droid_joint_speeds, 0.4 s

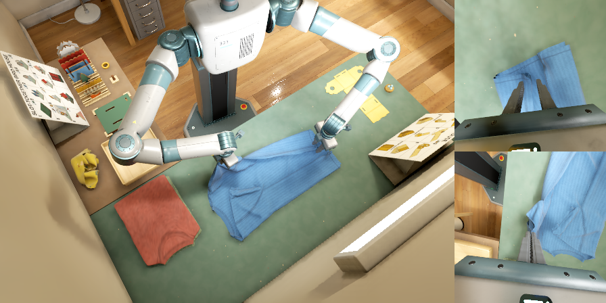R joints 94 47 -106 126 90 -80 -23, 459 -218 185, -10 -2 -99, 98 19 -10, 3. L joints 84 45 -112 107 -103 66 -31, 549 253 54, 0 0 -100, 99 -13 0, 34. Torso joints 788. Base. Camera 859 -393 1452, -32 16 -94, 42 91 1

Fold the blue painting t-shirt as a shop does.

[0.00, 0.00, 0.00, 0.00, 0.00, 0.00, 0.00, 0.98, -0.07, -0.02, -0.01, -0.05, -0.05, -0.05, -0.01, 0.73, 0.000, 0.000, 0.000, 0.000]
